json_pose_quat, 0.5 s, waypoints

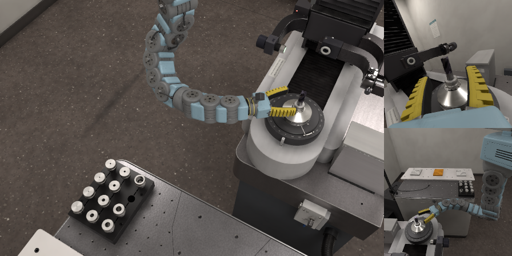R 411 334 145, 4 100 0, 100 -4 -1, 73. Base. Camera 1122 -168 1167, -55 11 -83, 21 98 -1
{"arm": {"position": [0.411, 0.334, 0.145], "rotation": [0.493, -0.512, -0.486, -0.509], "gripper": 0.073}, "base": [0.000, 0.000, 0.000]}

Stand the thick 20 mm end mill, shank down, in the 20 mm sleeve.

{"arm": {"position": [0.410, 0.281, 0.179], "rotation": [0.496, -0.510, -0.487, -0.507], "gripper": 0.092}}
